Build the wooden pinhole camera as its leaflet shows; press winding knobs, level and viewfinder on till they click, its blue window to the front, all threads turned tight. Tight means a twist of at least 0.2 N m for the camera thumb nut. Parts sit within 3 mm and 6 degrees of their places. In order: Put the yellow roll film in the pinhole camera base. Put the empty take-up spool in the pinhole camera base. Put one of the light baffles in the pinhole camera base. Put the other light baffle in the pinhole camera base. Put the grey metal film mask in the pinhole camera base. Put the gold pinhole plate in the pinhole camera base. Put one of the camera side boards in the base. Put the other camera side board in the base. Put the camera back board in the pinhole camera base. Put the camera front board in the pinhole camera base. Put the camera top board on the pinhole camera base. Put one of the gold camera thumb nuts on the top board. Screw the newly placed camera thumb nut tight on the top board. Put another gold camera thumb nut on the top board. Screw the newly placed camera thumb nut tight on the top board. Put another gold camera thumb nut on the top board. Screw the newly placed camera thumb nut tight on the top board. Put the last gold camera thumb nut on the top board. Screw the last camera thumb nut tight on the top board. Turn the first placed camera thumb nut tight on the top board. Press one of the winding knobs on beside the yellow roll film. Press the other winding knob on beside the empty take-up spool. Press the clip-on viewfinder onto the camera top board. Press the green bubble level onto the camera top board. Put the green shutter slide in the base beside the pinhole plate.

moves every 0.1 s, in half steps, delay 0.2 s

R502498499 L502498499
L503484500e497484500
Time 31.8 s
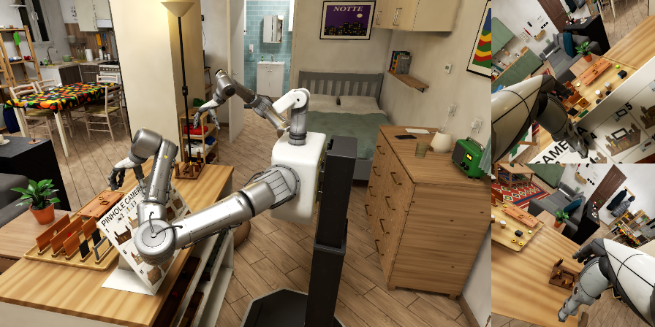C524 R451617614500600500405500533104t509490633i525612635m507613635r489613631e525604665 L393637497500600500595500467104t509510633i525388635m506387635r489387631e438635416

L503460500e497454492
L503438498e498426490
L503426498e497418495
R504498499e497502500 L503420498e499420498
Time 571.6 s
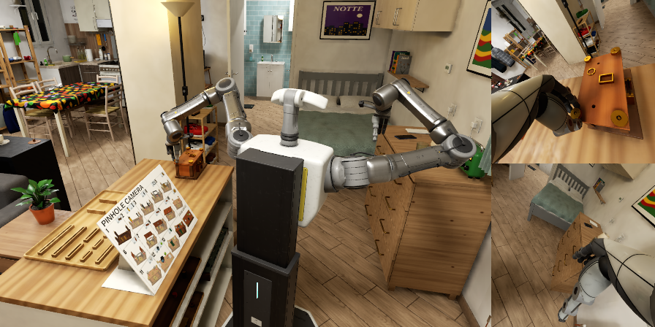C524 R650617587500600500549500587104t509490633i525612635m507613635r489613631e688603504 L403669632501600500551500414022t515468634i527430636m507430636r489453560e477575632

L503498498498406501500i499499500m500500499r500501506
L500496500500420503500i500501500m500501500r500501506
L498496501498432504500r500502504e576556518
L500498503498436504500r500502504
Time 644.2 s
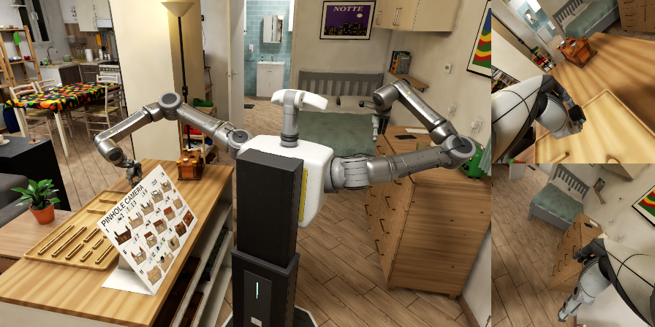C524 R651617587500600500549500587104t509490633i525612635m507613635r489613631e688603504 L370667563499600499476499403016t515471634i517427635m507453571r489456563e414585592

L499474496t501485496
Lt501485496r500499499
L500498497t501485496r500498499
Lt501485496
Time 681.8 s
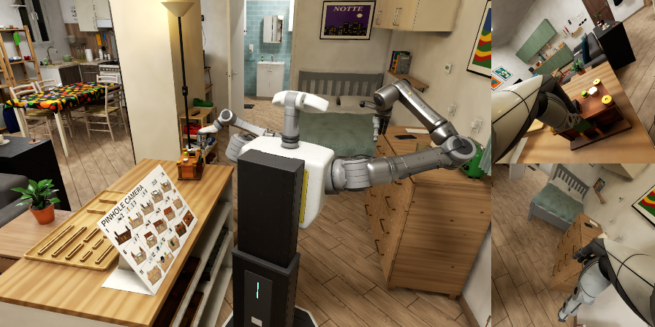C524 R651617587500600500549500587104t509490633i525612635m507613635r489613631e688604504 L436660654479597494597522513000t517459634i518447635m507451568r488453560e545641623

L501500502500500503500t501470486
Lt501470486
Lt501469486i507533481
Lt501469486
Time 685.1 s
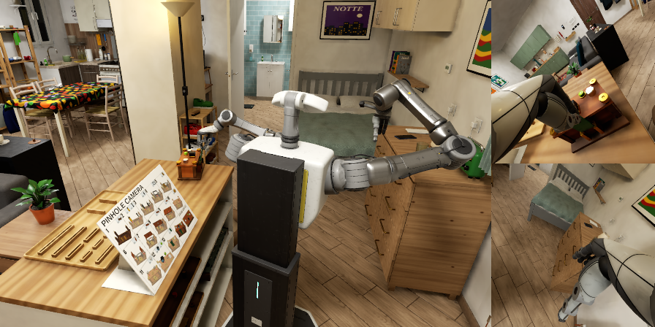C524 R651617587500600500549500587104t509490633i525612635m507613635r489613631e688604504 L437660655478597492597522506000t517459634i518447635m507451568r488453560e546642622

L488500494506496488500t501469486e489472515
L487500495505500487500t501469486e485466518
L485500493502502486500t501469485e487468516
L485500493504504488500t501469485e486474515
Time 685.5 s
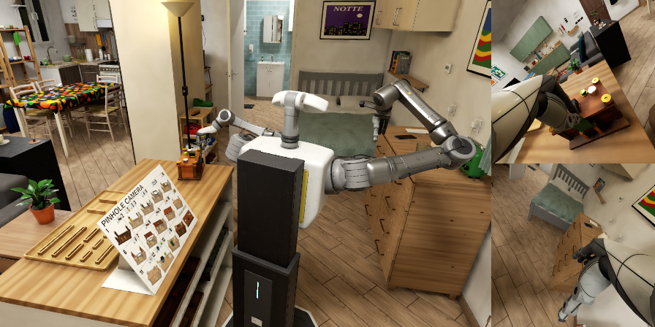C524 R651617587500600500549500587104t509490633i525612635m507613635r489613631e688604504 L436660654482598496598518511000t517459634i518447635m507451568r488453560e545639624

L487504495502502489500t501469485e488474514
L488506496500502490500t501469485e486482512
L492506499t501469486
L496508498t501469486
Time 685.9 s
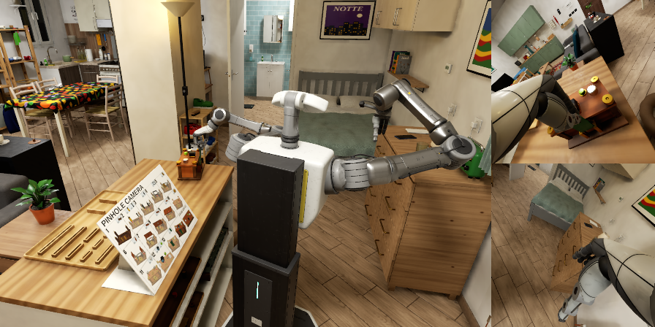C524 R651617587500600500549500587104t509490633i525612635m507613635r489613631e688604504 L434661653491600498599509510000t517459634i518447635m507451568r488453560e542633627

L499510498t501469486
L499510498t501469485
L499510498t501469485
L499508498t501469485
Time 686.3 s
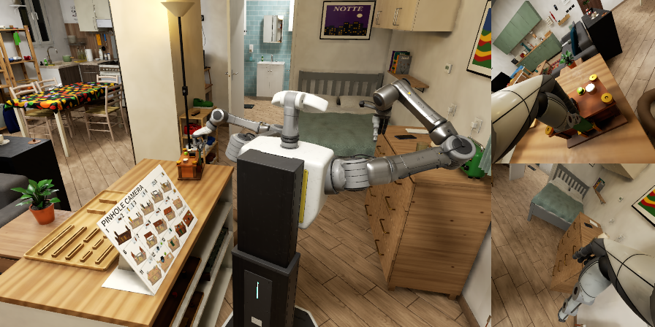C524 R651617587500600500549500587104t509490633i525612635m507613635r489613631e688604504 L433663653494600498599507509000t517459634i518447635m507451568r488453560e540632628

Lt501469485
Lt501469486
Lt501469486
Lt501469486
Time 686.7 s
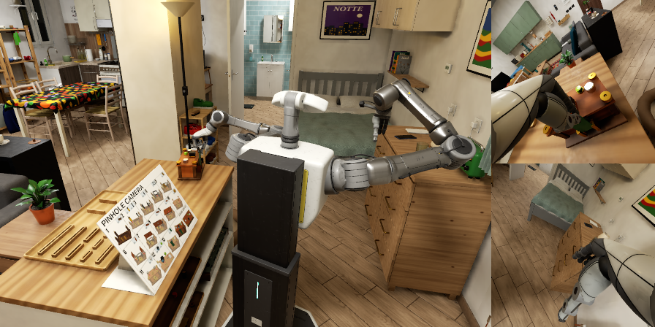C524 R651617587500600500549500587104t509490633i525612635m507613635r489613631e688604504 L433665653493600498599507509000t517459634i518447635m507451568r488453560e540633628

L499500498t500472487i506530483
L498502501490500500500t499478491i505524488
L498504501480500499500t498483493i504519491
L498506504473500499500t497486495i503516493
L498508504468500500500t497488496i502514494
L499510506466500500500t497489497i502512496
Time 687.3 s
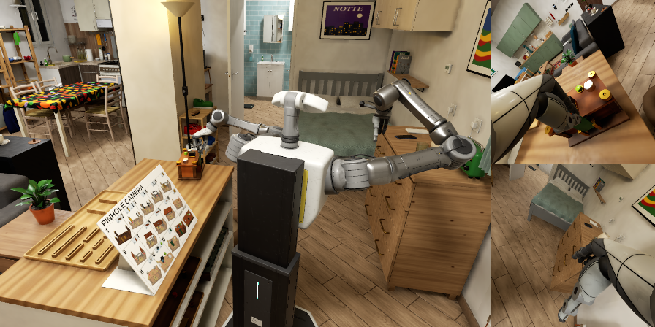C524 R651617587500600500549500587104t509490633i525612635m507613635r489613631e688604504 L433665653494599489599507509000t517460634i518447635m507451568r488453560e539635628

L498512504466500500500t497490497i502510496
L498512504470500499500t497491497i502509496
L500512503474500498500t497491497i501507497
L500512500t497490497i501506498
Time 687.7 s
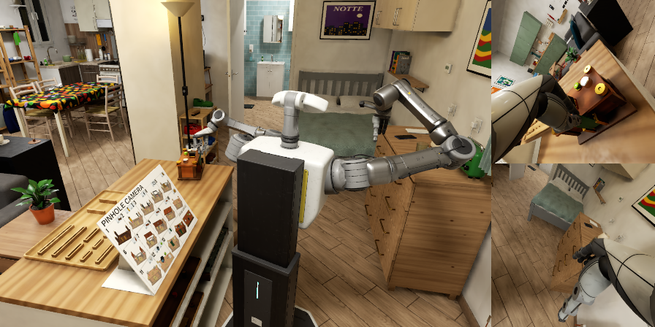C524 R651617587500600500549500587104t509490633i525612635m507613635r489613631e688604504 L433667653493594466599510507000t516462635i519448634m507451568r488453560e535639629

L499512498494500499500t498491497i501505498e496506501
L500510497t497491497r500501500e502500499
Lt498491498
L500502497t497491498m500500501r500501501
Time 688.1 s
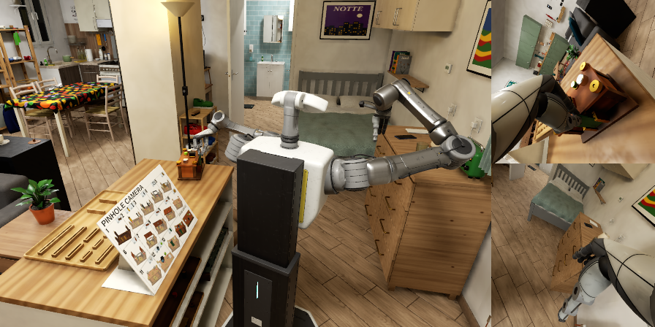C524 R651617587500600500549500587104t509490633i525612635m507613635r489613631e688604504 L433669654494590457599510506000t516462634i519448635m507451568r488453560e532642630

Lt497491498
Lt497491497i500505498
Lt497491497
Lt498493498i500503499
Lt499498500i500501500
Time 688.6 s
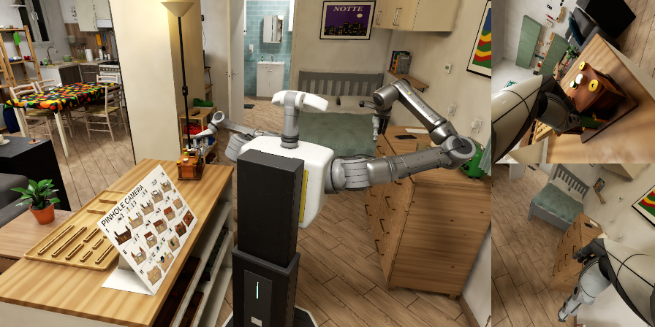C524 R651617587500600500549500587104t509490633i525612635m507613635r489613631e688604504 L433670653494590457599510506000t516462635i518448635m507451569r488454561e532641630

Lt500501500i501500500
Li501500500
Lt500501500i500499500
Lt500501500
Lt499503500i499497501
Lt499506499i498487502m500501503r500501503
Lt499504499i497483501m500501506r500501506
Lt500501500i497483500m500500506r501502507
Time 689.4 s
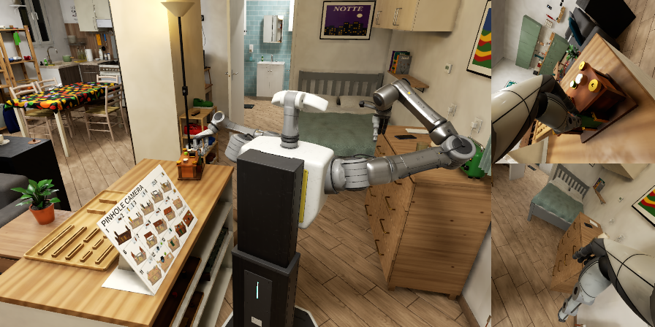C524 R651617587500600500549500587104t509490633i525612635m507613635r489613631e688604504 L433670653494590457599510506000t516465635i519446635m507451569r488454561e532641630

Lt500498500i498487498m500500506r501501506
Lt500497500i499494498m500501504
Lt500496500i499495500m500501504r500500502
Li499496501
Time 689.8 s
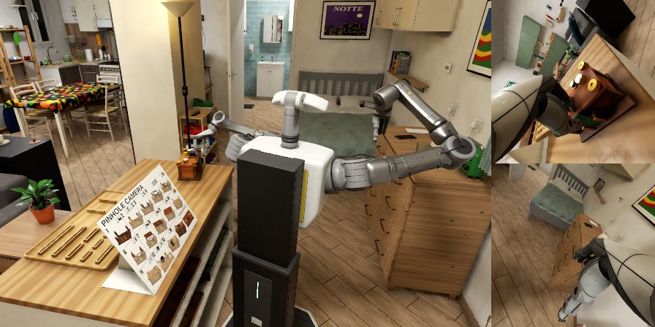C524 R651617587500600500549500587104t509490633i525612635m507613635r489613631e688604504 L434670654494590457599509506009t516468634i517434635m507452576r489456569e533642630

Lt500497500i499497502
Lr500500501
Li499498502
hold
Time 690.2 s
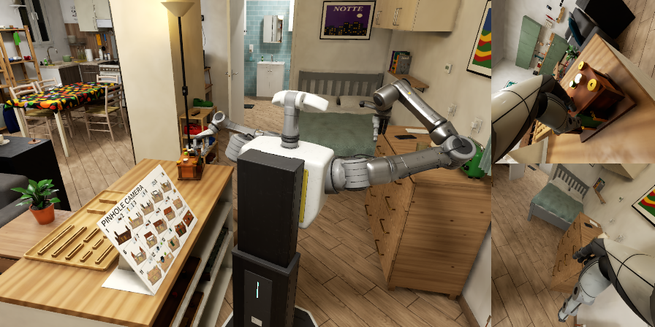C524 R651617587500600500549500587104t509490633i525612635m507613635r489613631e688604504 L433670654494590457599509506004t516464634i517434634m507453580r489456571e533642630

hold
Li499498501
Li499499501
hold
L498496497
L498482504i500499500
L499464513i500499500
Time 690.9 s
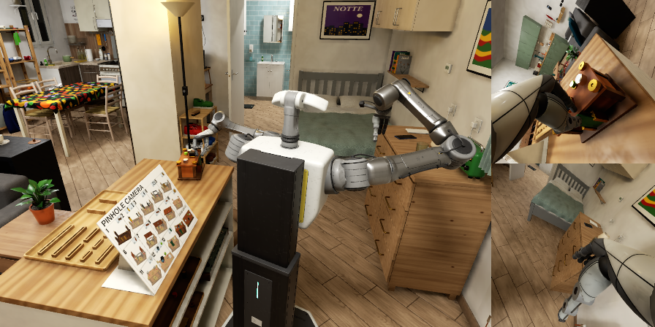C524 R651617587500600500549500587104t509490633i525612635m507613635r489613631e688604504 L433670654494590457599510506003t516463634i517435636m507453580r489456571e532641630

L501452516i500501499
L504448509504500499500i500502499
L507446483515502497500
L508444453524504496500e544446489
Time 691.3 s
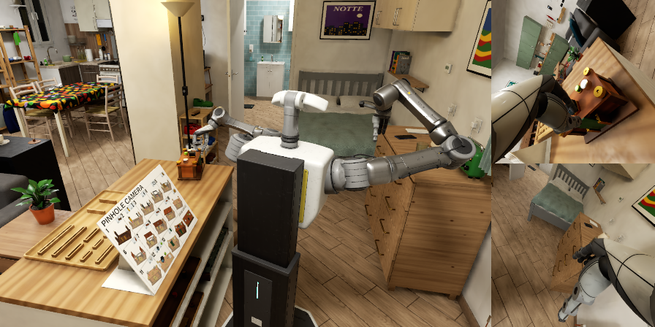C524 R651617587500600500549500587104t509490633i525612635m507613635r489613631e688604504 L433663656494590457599510506002t516463634i517435636m507453580r489456571e531638631

L510442430531506495500e553440482
L511444422533506494500
L510444420534506496500
L509450423533506494500
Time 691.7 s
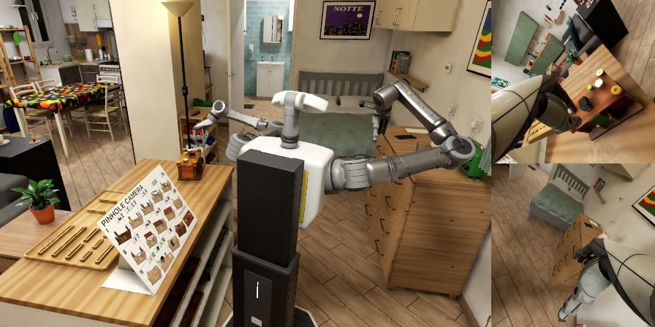C524 R651617587500600500549500587104t509490633i525612635m507613635r489613631e688604504 L435652647496597474600506504002t516463634i517436635m507453580r489456571e538628630

L506454432528504495500
L505464445521504495500
L503478469512502496500
L499492488504500499500
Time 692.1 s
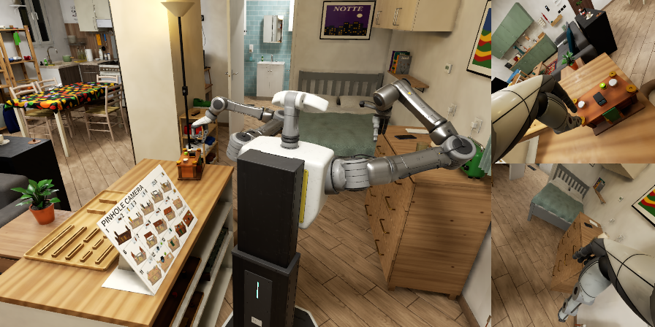C524 R651617587500600500549500587104t509490633i525612635m507613635r489613631e688604504 L438642634499600497600501501002t516463634i517436635m507453580r489456571e545613627

hold
hold
hold
hold
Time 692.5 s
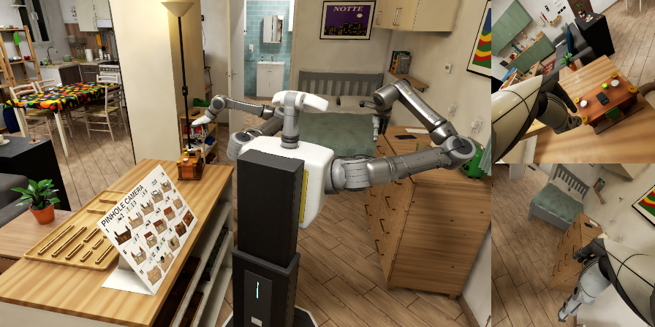C524 R651617587500600500549500587104t509490633i525612635m507613635r489613631e688604504 L438641632500600500600500500002t516463634i517436635m507453580r489456571e545609626

hold
hold
hold
hold
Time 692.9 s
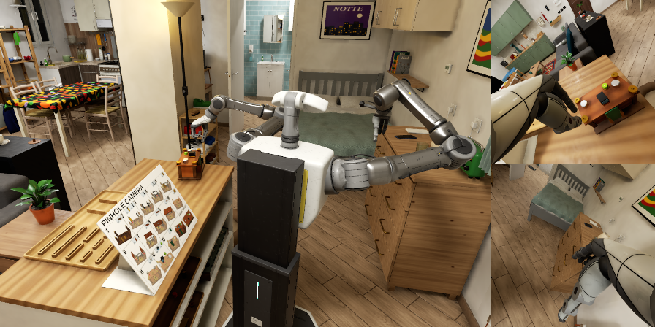C524 R651617587500600500549500587104t509490633i525612635m507613635r489613631e688604504 L438641631500600500600500501002t516463634i517436635m507453580r489456571e545609626

hold
hold
hold
hold
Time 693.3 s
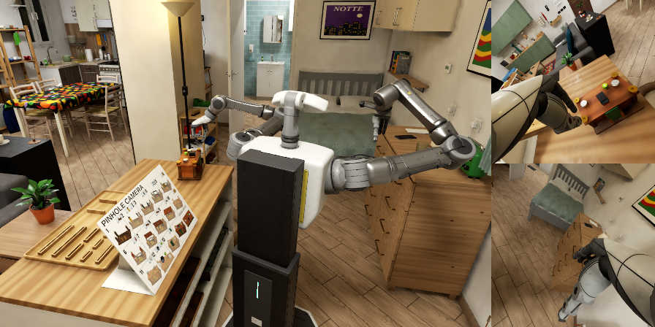C524 R651617587500600500549500587104t509490633i525612635m507613635r489613631e688604504 L438641631500600500600500501002t516463634i517436635m507453580r489456571e545609626

hold
hold
hold
hold
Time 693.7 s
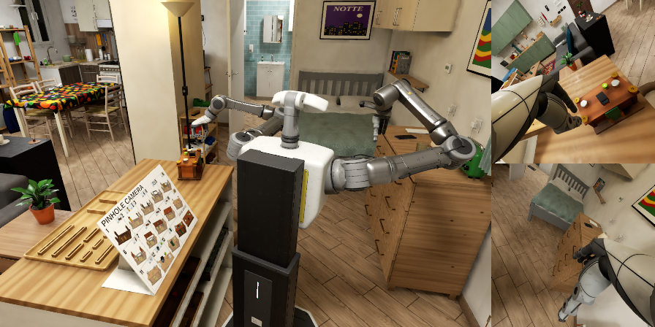C524 R651617587500600500549500587104t509490633i525612635m507613635r489613631e688604504 L438641631500600500600500501002t516463634i517436635m507453580r489456571e545609626

done
